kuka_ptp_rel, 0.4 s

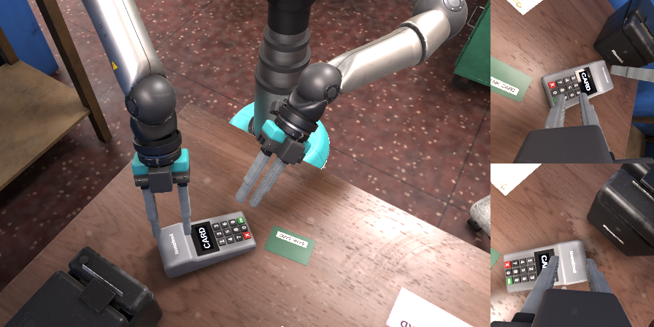R joints -57 137 18 90 100 -26 43, 514 -343 105, 41 -5 -91, -11 -99 0, 39. L joints 67 6 -86 80 -129 46 -99, 479 -205 98, 38 -59 -71, -12 -80 59, 19. Torso joints 180. Camera 845 -291 732, -56 12 -82, 21 98 0

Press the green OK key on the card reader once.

R: PTP_REL {A1 9.49, A2 -2.85, A3 -0.59, A4 4.91, A5 1.84, A6 -6.67, A7 -2.42}
R: GRIP(79.8)
L: PTP_REL {A1 3.64, A2 4.07, A3 2.14, A4 8.98, A5 1.40, A6 5.48, A7 3.28}
L: GRIP(77.4)
